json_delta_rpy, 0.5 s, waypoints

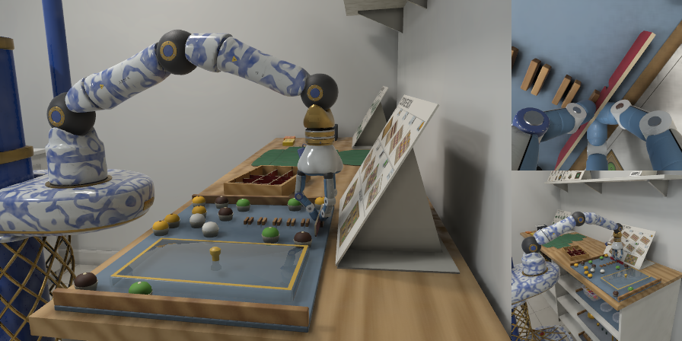R 675 -100 31, 0 0 -100, 100 -3 0, 0, tips 0 -9 145, 5 4 144, -7 4 144. Base. Camera 729 -1019 307, -20 96 -19, 98 19 -4

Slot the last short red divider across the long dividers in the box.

{"arm": {"position": {"x": 0.7, "y": 2.3, "z": 25.4}, "grip": 0.03, "thumb": {"thumb_x": 0.0, "thumb_y": 16.9, "thumb_z": -10.8}, "index": {"index_x": -14.0, "index_y": -15.2, "index_z": -12.9}, "middle": {"middle_x": 13.0, "middle_y": -12.1, "middle_z": -10.0}}, "base": {"forward": 0.1, "left": -0.3, "turn_left": 0.0}}
